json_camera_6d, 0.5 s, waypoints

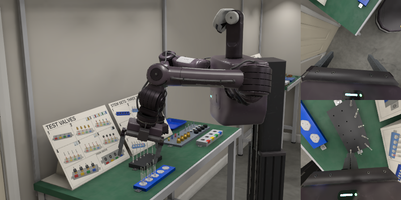R 38 230 1872, 1 97 23, -62 -17 77, 1. L -42 185 1244, -22 92 33, 97 23 3, 110. Base. Camera 1519, -2 -97 -22
{"right": {"position": [0.038, 0.230, 1.872], "rotation": [-0.787, 0.152, -0.597, -0.616, -0.171, 0.769], "gripper": 0.001}, "left": {"position": [-0.042, 0.185, 1.244], "rotation": [0.050, -0.331, 0.942, 0.973, 0.229, 0.028], "gripper": 0.110}, "base": [0.000, 0.000, 0.000]}

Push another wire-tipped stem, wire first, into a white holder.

{"right": {"position": [0.038, 0.202, 1.839], "rotation": [-0.787, 0.155, -0.597, -0.617, -0.168, 0.769], "gripper": 0.000}, "left": {"position": [-0.041, 0.185, 1.244], "rotation": [0.050, -0.330, 0.943, 0.973, 0.229, 0.028], "gripper": 0.110}, "base": [0.000, 0.000, 0.000]}
